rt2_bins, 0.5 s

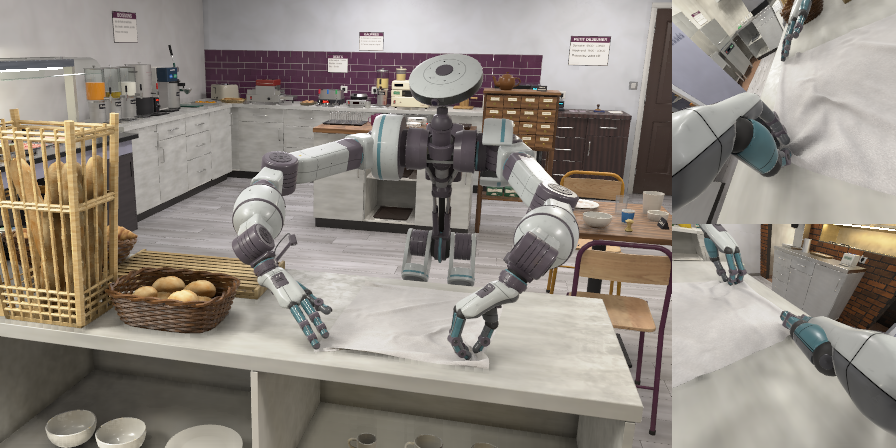R 940 -239 909, -20 32 -93, 82 57 2, 35, tips 73 128 92, 38 177 119, 6 189 126. L 996 172 933, 0 0 -100, -46 89 0, 9, tips 23 -49 149, 30 -75 152, 6 -80 152. Camera 2397 190 1599, -94 -23 -27, -24 97 1

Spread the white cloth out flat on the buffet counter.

0 128 128 128 128 128 128 185 128 128 128 128 128 128 128 129 128 128 128 127 128 128 128 254 128 125 128 128 132 128 128 132 128
